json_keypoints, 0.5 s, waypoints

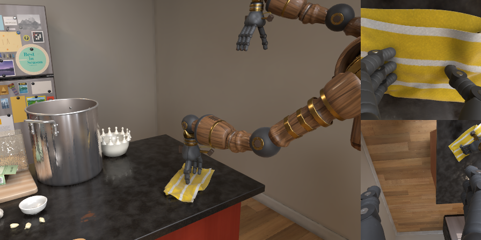R 666 15 1461, 0 0 -100, 0 100 0, 126, tips 0 -75 145, 23 74 147, 0 74 147, -23 74 147. L 667 353 932, 0 -1 -100, -59 81 -1, 76, tips 0 47 145, 23 -46 146, 0 -46 146, -23 -47 147. Camera -248 1031 1514, 79 -54 -28, -56 -83 0
{"right": {"points": [665.6, 14.7, 1581.3, 665.6, -58.4, 1461.3, 665.7, 87.7, 1461.3], "thumb": [0.0, -75.3, 145.1], "index": [23.0, 73.6, 146.7], "middle": [0.0, 73.6, 146.7], "ring": [-23.0, 73.6, 146.7]}, "left": {"points": [666.6, 354.6, 1052.1, 639.0, 391.6, 931.5, 695.0, 314.1, 932.8], "thumb": [0.0, 47.3, 144.6], "index": [23.0, -46.0, 146.4], "middle": [0.0, -46.1, 146.5], "ring": [-23.0, -46.6, 146.5]}}

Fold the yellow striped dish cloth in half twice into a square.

{"right": {"points": [666.5, 15.1, 1580.9, 666.4, -58.0, 1460.9, 666.5, 88.1, 1460.9]}, "left": {"points": [668.0, 355.7, 1087.3, 641.0, 393.0, 966.5, 696.8, 314.2, 968.2], "thumb": [0.0, 47.8, 145.4], "index": [23.0, -45.8, 146.4], "middle": [0.0, -45.8, 146.5], "ring": [-23.0, -45.8, 146.6]}}
